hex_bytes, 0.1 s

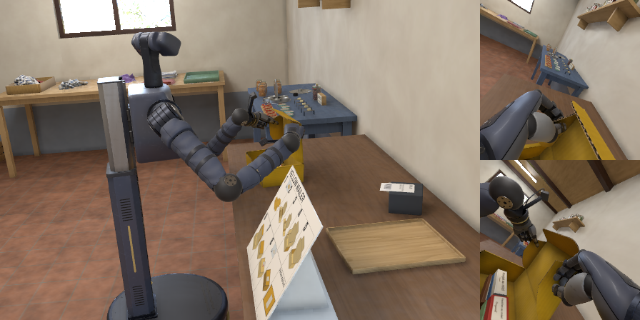R 174 553 1925, 14 67 73, 12 -74 66, 4, tips 15 37 124, 21 57 126, 4 54 125, -12 56 122, -28 59 110. L 127 529 2166, 89 41 21, 23 1 -97, 0, tips 13 -42 124, 18 -54 125, 3 -53 124, -10 -43 56, -22 -42 51. Base. Camera 1517, -2 31 95, 100 6 0

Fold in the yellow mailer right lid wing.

8317E87FF800800800F2180080080080080080080080180E8008008008008008007D97FE7D67E4819802FFF800800800800800800800800800800800800800800800800800800
